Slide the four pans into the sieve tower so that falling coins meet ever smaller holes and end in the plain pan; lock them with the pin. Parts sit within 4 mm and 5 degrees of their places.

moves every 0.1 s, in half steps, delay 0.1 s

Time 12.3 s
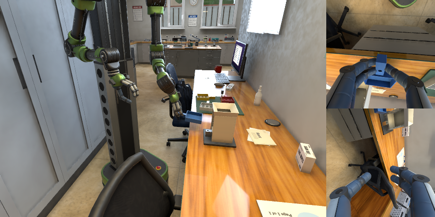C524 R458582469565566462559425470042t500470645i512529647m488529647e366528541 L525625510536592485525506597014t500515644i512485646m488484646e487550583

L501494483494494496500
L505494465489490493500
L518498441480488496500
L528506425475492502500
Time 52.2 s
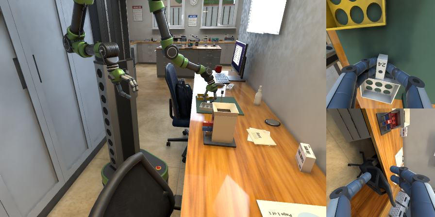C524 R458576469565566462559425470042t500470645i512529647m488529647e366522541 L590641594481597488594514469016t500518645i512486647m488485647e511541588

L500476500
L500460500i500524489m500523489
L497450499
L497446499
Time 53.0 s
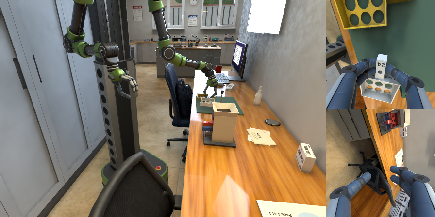C524 R457576469565566462559425470042t500470645i512529647m488529647e366522541 L590631594482598488594514469013t500516644i512486647m488485647e506542587

hold
hold
L485484486500504500500
L469472470500510500500
L449462449500532500500
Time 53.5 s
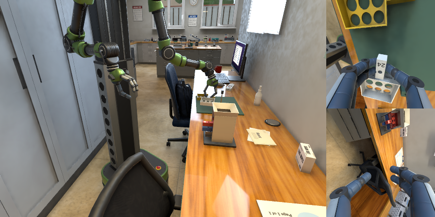C524 R458576469565566462559425470042t500470645i512529647m488529647e366522541 L590630593481598488594514468013t500516644i512486647m488485647e505542587

L439462436500552500500
L433466432498570501500
L432470430498580501500
L434476434498586501500t500473486i500524488m500524488
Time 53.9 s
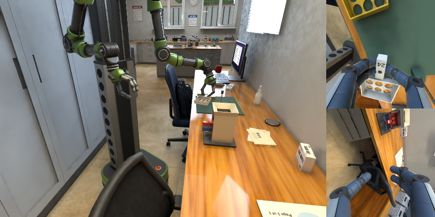C524 R457576469565566462559425470042t500470645i512529647m488529647e366522541 L581624585479598493584514448013t500516644i512486647m488485647e496544584

L438478434499586503500
L441482435499586503500
L445484436499586503500
L448486437499586503500
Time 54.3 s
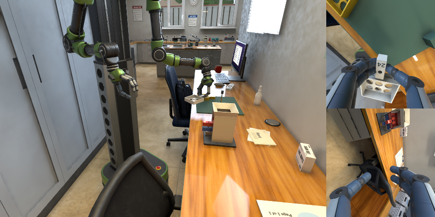C524 R458576469565566462559425470042t500470645i512529647m488529647e366522541 L571621574478597503552514416013t500517644i512486646m488485647e491544582

L450486439499586503500
L452488438499586503500
L453490440499586503500
L455492439499586503500
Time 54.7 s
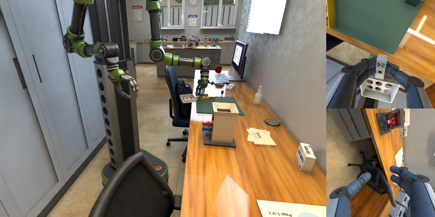C524 R457576469565566462559425470042t500470645i512529647m488529647e366522541 L563619565481597513507515401013t500517644i512486646m488485647e488544582

L455494441499586503500
L457494441501586502500
L457496441501586502500
L460496442501586502500
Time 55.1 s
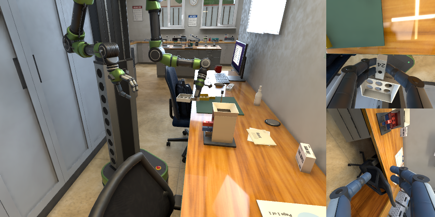C524 R457576469565566462559425470042t500470645i512529647m488529647e366522541 L556618555489597521460515409013t500517644i512486646m488485647e488544582

L460496442499586503500
L461498441501586502500
L461498441501584502500
L461498441499584498500
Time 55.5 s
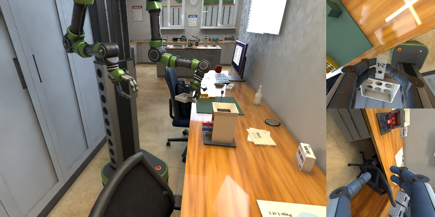C524 R457576469565566462559425470042t500470645i512529647m488529647e366522541 L550617546500597524423515438013t500517644i512486646m488485647e489544582

L461498441496584495500
L461498441495584491500
L461498441494584489500
L461498441494584487500
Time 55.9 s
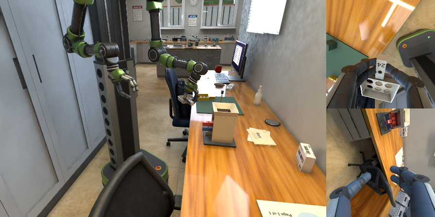C524 R457576469565566462559425470042t500470645i512529647m488529647e366522541 L545617536513597520404517479013t500516644i512486646m488485647e488544581

L463496441494586487500
L465496440494586489500
L467496439497586491500
L467496439499584490500
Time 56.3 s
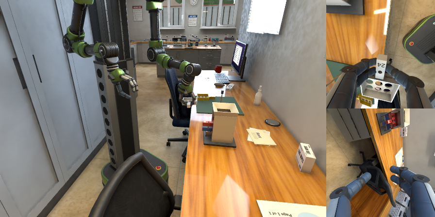C524 R457576469565566462559425470042t500470645i512529647m488529647e366522541 L539617527527596508406524525013t500516644i512486646m488485647e487544583

L469494439499584492500
L470494436502584493500
L472492434504586494500t500474487m500525487
L473492431506586494500
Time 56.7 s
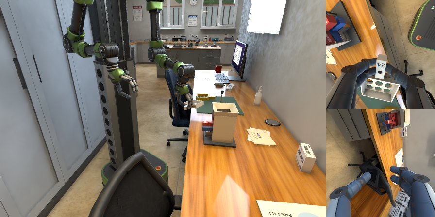C524 R457576469565566462559425470042t500470645i512529647m488529647e366522541 L535616516532595493429528564013t500516644i512486646m488486647e487544582

L472490427509586495500
L474490422511584496500
L474488416514584497500
L479488410516580499500
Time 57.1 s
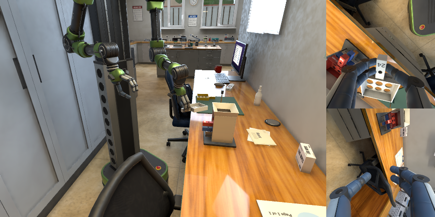C524 R457576469565566462559425470042t500470645i512529647m488529647e366522541 L530615504529594483467526591013t500517644i512486646m488486646e489544577

L482490407519574500500
L492494408515560501500
L501498415511544501500
L514502434
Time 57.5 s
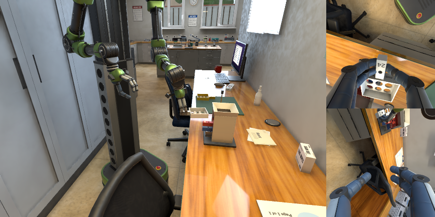C524 R457576469565566462559425470042t500470645i512529647m488529647e366522541 L527614490521596481507517598013t500517644i512486646m488486646e492542565

L522506457502512499500
L522506476
L515504489
hold
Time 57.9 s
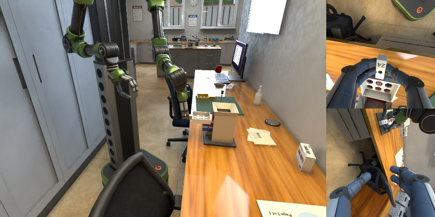C524 R457576468565566462559425470042t500470645i512529647m488529647e366522541 L530615481519596482518515597013t500517644i512486646m488486646e495540555

hold
hold
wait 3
L499498504
hold
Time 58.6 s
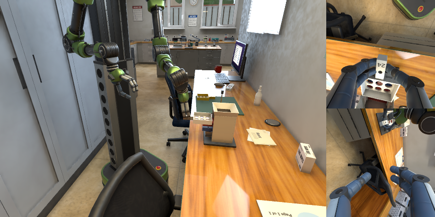C524 R457576469565566462559425470042t500470645i512529647m488529647e366522541 L531615480519596482518515597013t500517644i512486646m488486646e495540554

hold
hold
L501498502
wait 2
L503498501502500499500
L504498499504500499500
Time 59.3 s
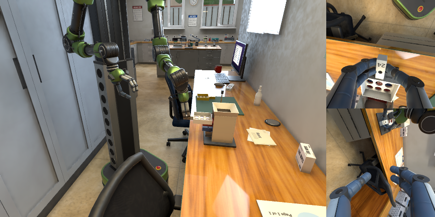C524 R457576469565566462559425470042t500470645i512529647m488529647e366522541 L531615480519596482518515597013t500517644i512486646m488486646e495540555

L508496497506500498500
L512498498
L512498498
L515498499
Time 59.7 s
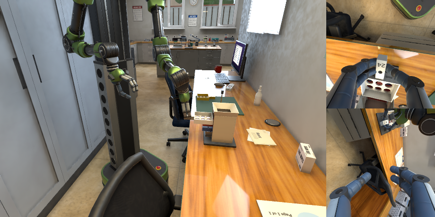C524 R457576469565566462559425470042t500470645i512529647m488529647e366522541 L532615480519597484518513598013t500517644i512486646m488486646e496539553

L515498499
L515498499
L513498500
hold
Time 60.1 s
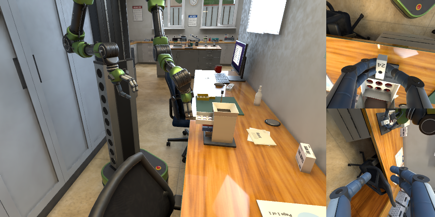C524 R457576469565566462559425470042t500470645i512529647m488529647e366522541 L535615479519597484518512598013t500517644i512486646m488486646e497539552

hold
hold
hold
L516498499
L536500494
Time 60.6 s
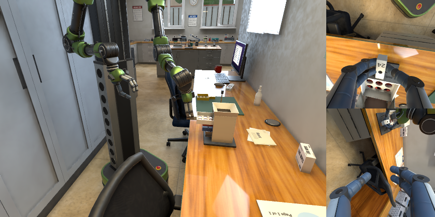C524 R457576469565566462559425470042t500470645i512529647m488529647e366522541 L536615479520597484518512598013t500517644i512486646m488486646e497538551

L560500491
L574500488
L580498486
L580498488
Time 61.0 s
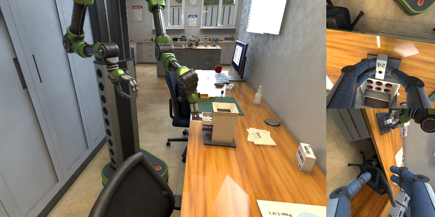C524 R457576469565566462559425470042t500470645i512529647m488529647e366522541 L545615478519597484518512598013t500517644i512486646m488486646e500537548

L572498489
L560498491
L542498494t500475488i500525488m500525487
L527498497
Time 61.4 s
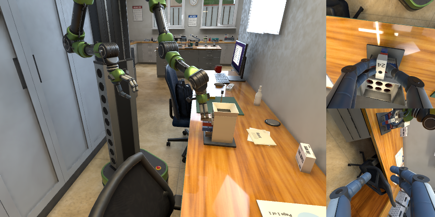C524 R458576469565566462559425470042t500470645i512529647m488529647e366522541 L556615475519597484518512598013t500517644i512486646m488486646e506533542

hold
hold
L503498501
hold
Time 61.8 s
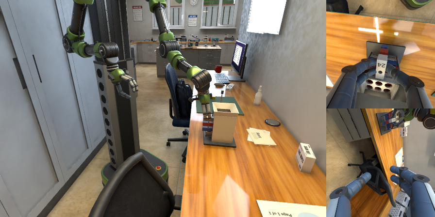C524 R457576469565566462559425470042t500470645i512529647m488529647e366522541 L558615475519597484518512598013t500517644i512487646m488486646e508532540

hold
Lt500480492i500519492m500520491
L503496501t500493498i500507498m500507498
Lt500501500i500499500m500499500
L499492504t500502500i500498500m500498500
L493478517500496500500t500503500i500497500m500497500
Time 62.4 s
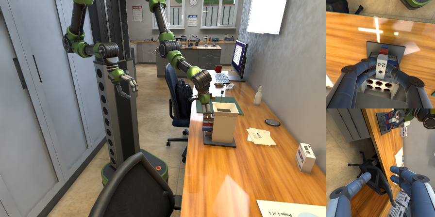C524 R457576469565566462559425470042t500470645i512529647m488529647e366522541 L558615475519597484518512598016t500518645i512486647m488485647e508532540

L483462537498492501500t500503499i500496499m500496499
L475454576496476499500t500512500i500486500m500487500
L472456613492460496500t500509501i500487499m500489500
L475466645483444493500i500490500
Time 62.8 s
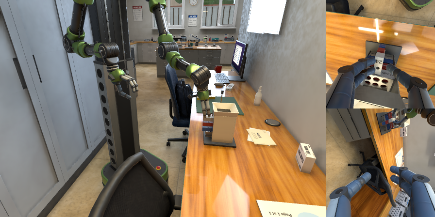C524 R458576468565566462559425470042t500470645i512529647m488529647e366522541 L557610479520597484514513598027t500523645i512479647m488479647e505535546

L478476661474436492500i500497500
L485486665472428490500
L492490659472422492500
L501492647475418496500
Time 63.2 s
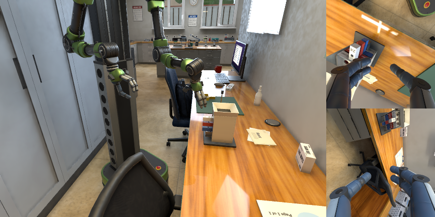C524 R457576469565566462559425470042t500470645i512529647m488529647e366522541 L554606503530594481483525595042t500530646i512470647m488471647e495543569

L505494635478416497500
L511496627481414500500
L515498621484414501500
L520498616484414503500
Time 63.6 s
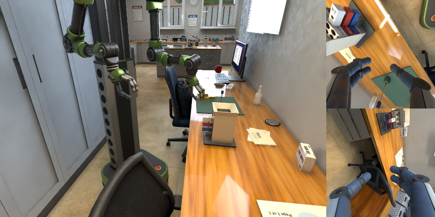C524 R457576469565566462559425470042t500470645i512529647m488529647e366522541 L555605525540591485444537574042t500530646i512471647m488471647e485544585

L523498613487416504500
L526498609487414504500
L530498608487414504500
L533498605487414504500
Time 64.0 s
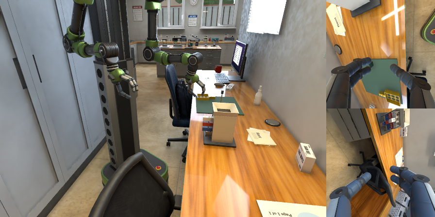C524 R457576469565566462559425470042t500470645i512529647m488529647e366522541 L558604544542591497416540537042t500530646i512471647m488471647e479544588

L535498606489414506500
L539498605489416506500
L543498604489416506500
L549496604487416506500
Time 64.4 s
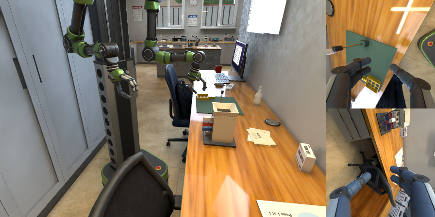C524 R457576469565566462559425470042t500470645i512529647m488529647e366522541 L564604561538592509408538492042t500530646i512471647m488471647e478544586

L555494602487414506500
L558492605487414506500
L564490605487414506500
L570488609486416509500
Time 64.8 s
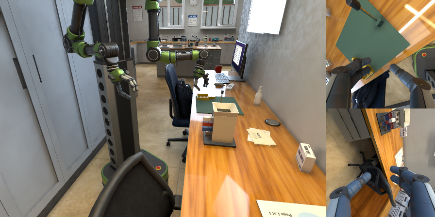C524 R457576469565566462559425470042t500470645i512529647m488529647e366522541 L572604577527594518421533448042t500530646i512471647m488471647e484544582

L576488614485416513500
L585484621485418518500
L592484625484422522500
L599482625484430527500
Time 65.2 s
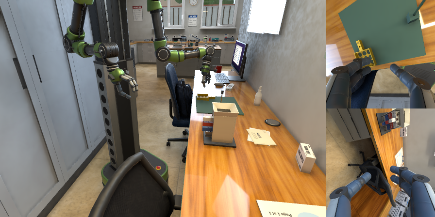C524 R457576469565566462559425470042t500470645i512529647m488529647e366522541 L583602595512597519452523415042t500530646i512471647m488471647e500543584

L597480621484442528500
L588480608486460528500
L575482591489476525500
L557484570
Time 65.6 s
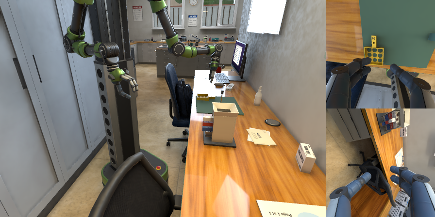C524 R458576469565566462559425470042t500470645i512529647m488529647e366522541 L598600614491599511481509402042t500530646i512471647m488471647e526535596

L540486550
L523490530
hold
hold
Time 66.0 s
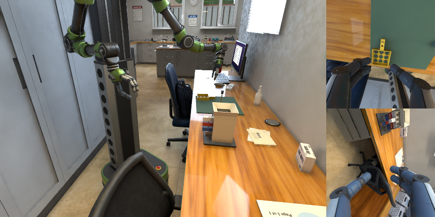C524 R458576469565566462559425470042t500470645i512529647m488529647e366522541 L606598624484598508485505401042t500530646i512471647m488471647e540525604

L500496500500500500500
hold
hold
hold
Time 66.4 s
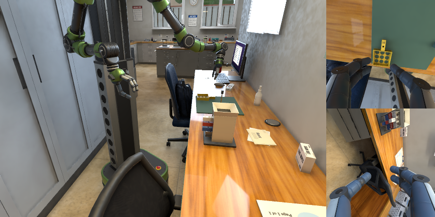C524 R458576469565566462559425470042t500470645i512529647m488529647e366522541 L607598625484598508485505401042t500530646i512471647m488471647e541524605

hold
hold
L495498497
hold
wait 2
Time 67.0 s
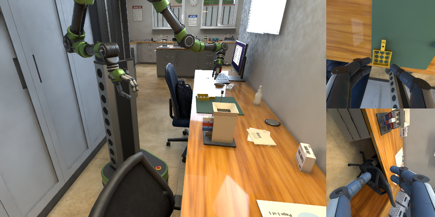C524 R458576469565566462559425470042t500470645i512529647m488529647e366522541 L607598624484598508485505401042t500530646i512471647m488471647e541524605

hold
R497508499e499508498 L497506499e502506499
R497520499e499520498 L497518499e502520499
R497538499e499538498 L497536499e503536501
R497554499e499550498 L499552498e503546501
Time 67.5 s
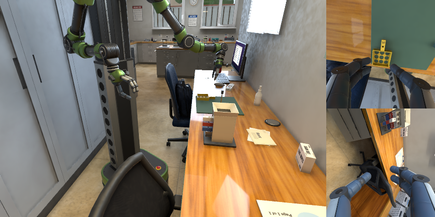C524 R458577469565566462559425470042t500470645i512529647m488529647e366523541 L607600624484598507485505401042t500530646i512471647m488471647e540525605

R498566501e499556498 L500564500e505552503
R498568501e499558498 L500566500e504554501
R498562501e499558498 L498562501e503556501
R497558499e500558500 L497556499e500558500
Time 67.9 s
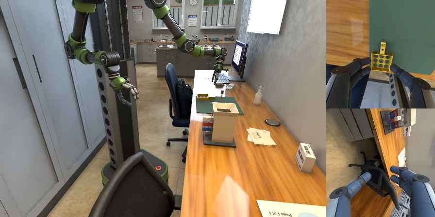C524 R458588469565566462559425470042t500470645i512529647m488529647e366531541 L607610624484598507485505401042t500530646i512471647m488471647e541533605

R497558499e500558500 L496556499e500558500
R497556499e500556500 L496554499e500558500
R497554499e499556498 L497554499e500556500
R497554499e497556499 L497552499e500556500
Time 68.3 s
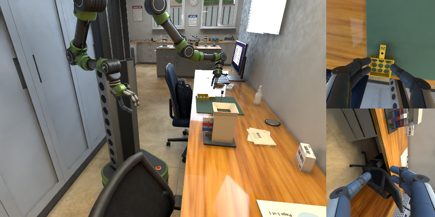C524 R458597469565566462559425470042t500470645i512529647m488529647e366540541 L607619624484598507485505401042t500530646i512471647m488471647e541542605

R497554499e497556499 L497554499e502556499
R497550499e497556499 L497548499e500556500
R497538499e498550501 L498536501e497552499
hold
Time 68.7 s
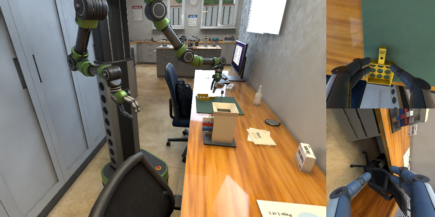C524 R458605469565566461559425470042t500470645i512529647m488529647e366549541 L607627624484598507485505401042t500530646i512471647m488471647e541551605

hold
hold
hold
L497518499
L497538497
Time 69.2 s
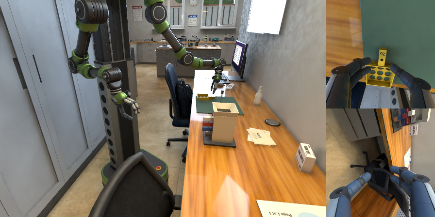C524 R458607469565566461559425470042t500470645i512529647m488529647e366553541 L607629624484598508485505401042t500530646i512471647m488471647e540556605

L499554496500502500500
R498500501 L498558494
L497550497
L497540497
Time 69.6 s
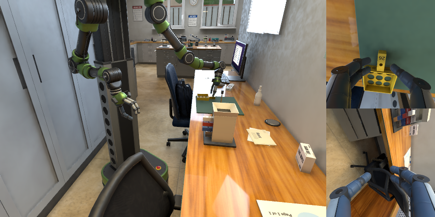C524 R458607469565566462559425470042t500470645i512529647m488529647e366553541 L607636624483598508485505401042t500530646i512471647m488471647e543554605

hold
L497512499
hold
L497500499
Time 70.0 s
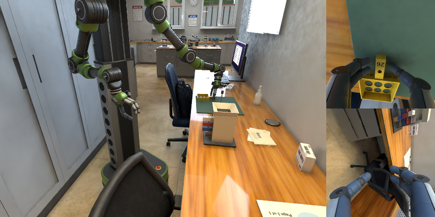C524 R458607469565566462559425470042t500470645i512529647m488529647e366553541 L607641624484598508484505401042t500530646i512471647m488471647e545552606

hold
hold
Lt500494500i500505500m500505500
hold
Lt500494500i500505500m500506500
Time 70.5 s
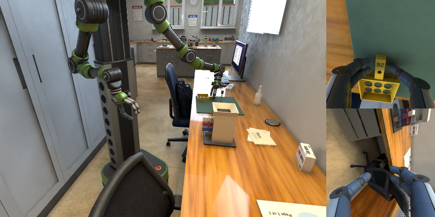C524 R458607469565566462559425470042t500470645i512529647m488529647e366553541 L607642624484598508484505401037t500527646i512473647m488473647e545552606

Lt500494500i500505500m500506500
Lt500494500i500505500m500506500
Lt500494500i500505500m500506500
Lt500494500i500505500m500506500
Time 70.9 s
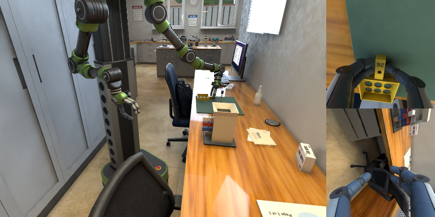C524 R458607469565566462559425470042t500470645i512529647m488529647e366553541 L607642624484598508484505401023t500520646i512479647m488480647e545552606

Lt500494500i500505500m500506500
Lt500499500i500505500m500501500
Li500502500
Lt500487495i500508497m500511496
Lt500476488i500516493m500519492
